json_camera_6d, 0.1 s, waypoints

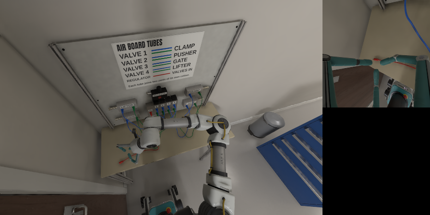R -219 279 730, -59 47 66, 81 36 47, 24, tips 0 -18 168, 16 9 167, -15 9 168. Base. Head -16 53. Camera 866, 0 -59 -80
{"arm": {"position": [-0.219, 0.279, 0.730], "rotation": [0.016, -0.806, 0.592, 0.807, 0.360, 0.469], "gripper": 0.024, "thumb": [0.000, -0.018, 0.168], "index": [0.016, 0.009, 0.167], "middle": [-0.015, 0.009, 0.168]}, "base": [0.000, 0.000, 0.000], "head": [-0.287, 0.930]}

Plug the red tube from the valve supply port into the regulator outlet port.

{"arm": {"position": [-0.243, 0.318, 0.760], "rotation": [-0.319, -0.765, 0.560, 0.784, 0.118, 0.609], "gripper": 0.024, "thumb": [0.000, -0.019, 0.168], "index": [0.016, 0.009, 0.167], "middle": [-0.015, 0.009, 0.168]}, "base": [0.000, 0.000, 0.000], "head": [-0.288, 0.931]}
